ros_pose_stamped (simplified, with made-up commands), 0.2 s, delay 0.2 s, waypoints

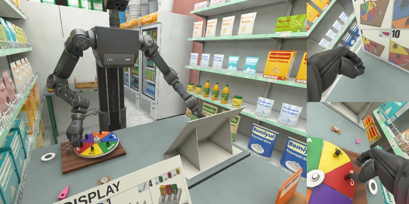R 336 -297 81, 0 1 -100, 87 -50 -1, 29, tips 11 19 104, 20 61 105, 5 61 105, -8 33 55, -18 32 50. L 474 439 52, 1 0 -100, -36 -93 0, 7, tips 13 -27 104, 20 -47 106, 6 -45 105, -8 -34 50, -18 -33 44. Base. Camera 1103 -331 540, -81 49 -32, 51 86 3
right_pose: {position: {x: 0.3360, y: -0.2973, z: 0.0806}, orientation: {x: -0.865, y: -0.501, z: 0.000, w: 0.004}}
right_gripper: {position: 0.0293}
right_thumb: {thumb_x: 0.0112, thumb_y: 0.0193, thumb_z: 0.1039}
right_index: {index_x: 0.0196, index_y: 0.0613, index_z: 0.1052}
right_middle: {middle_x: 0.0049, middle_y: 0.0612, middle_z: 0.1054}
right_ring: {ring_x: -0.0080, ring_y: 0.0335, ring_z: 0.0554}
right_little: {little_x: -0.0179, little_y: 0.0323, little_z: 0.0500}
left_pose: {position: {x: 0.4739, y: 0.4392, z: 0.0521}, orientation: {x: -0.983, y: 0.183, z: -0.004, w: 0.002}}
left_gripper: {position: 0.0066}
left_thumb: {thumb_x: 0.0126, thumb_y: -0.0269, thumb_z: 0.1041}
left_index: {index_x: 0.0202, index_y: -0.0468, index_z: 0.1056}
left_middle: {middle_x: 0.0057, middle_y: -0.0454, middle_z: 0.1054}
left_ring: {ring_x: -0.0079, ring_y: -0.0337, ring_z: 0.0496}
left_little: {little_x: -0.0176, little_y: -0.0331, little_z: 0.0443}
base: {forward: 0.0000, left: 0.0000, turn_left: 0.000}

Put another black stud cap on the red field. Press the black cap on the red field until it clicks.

right_pose: {position: {x: 0.3323, y: -0.3001, z: 0.0699}, orientation: {x: -0.866, y: -0.500, z: -0.001, w: 0.000}}
right_gripper: {position: 0.0322}
right_thumb: {thumb_x: 0.0142, thumb_y: 0.0163, thumb_z: 0.1059}
right_index: {index_x: 0.0195, index_y: 0.0613, index_z: 0.1052}
right_middle: {middle_x: 0.0049, middle_y: 0.0613, middle_z: 0.1053}
right_ring: {ring_x: -0.0081, ring_y: 0.0342, ring_z: 0.0545}
right_little: {little_x: -0.0175, little_y: 0.0323, little_z: 0.0491}
left_pose: {position: {x: 0.4409, y: 0.3252, z: 0.0642}, orientation: {x: -0.931, y: 0.365, z: 0.000, w: 0.001}}
left_gripper: {position: 0.0000}
left_thumb: {thumb_x: 0.0137, thumb_y: -0.0351, thumb_z: 0.1022}
left_index: {index_x: 0.0191, index_y: -0.0421, index_z: 0.1040}
left_middle: {middle_x: 0.0052, middle_y: -0.0421, middle_z: 0.1042}
left_ring: {ring_x: -0.0089, ring_y: -0.0354, ring_z: 0.0481}
left_little: {little_x: -0.0178, little_y: -0.0349, little_z: 0.0438}
base: {forward: 0.0003, left: -0.0006, turn_left: 0.000}
